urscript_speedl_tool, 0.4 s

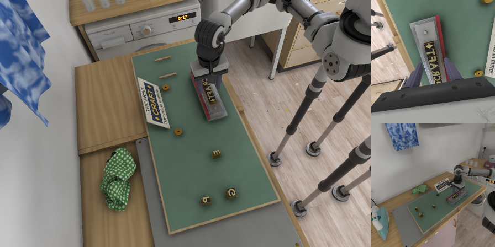R 27 681 577, 0 100 0, -97 0 -26, 54. Base. Camera 1624, -7 84 53, 100 8 0

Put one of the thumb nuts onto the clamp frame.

speedl(in_tool([0.033, 0.045, -0.046, -0.01, 0.00, -0.60]), a=5)
rq_move(124)
set_base([0.000, 0.000, 0.000])
